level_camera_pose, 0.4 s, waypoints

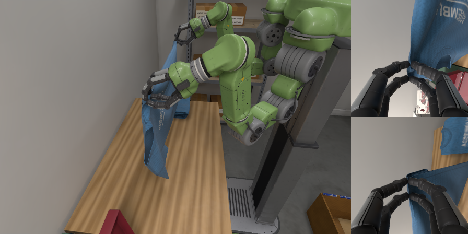R 11 287 1082, -84 53 12, 52 85 -7, 0, tips 19 -9 144, 18 6 143, -18 7 144, -18 -8 144. L -76 286 489, -84 53 12, 52 85 -8, 0, tips 18 9 144, 18 -6 143, -18 -8 144, -18 7 144. Base. Camera 868, 0 59 81, 100 0 0
R503572521416553512552585493000t500500500i500500500m500500500r500500500 L481572372416553512552585492000t500500500i500500500m500500500r500500500 B500500500

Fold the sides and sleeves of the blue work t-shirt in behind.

R503572521416553512553585493000t500520489i500473484m500471483r500530482 Lt500480488i500527483m500529482r500471482
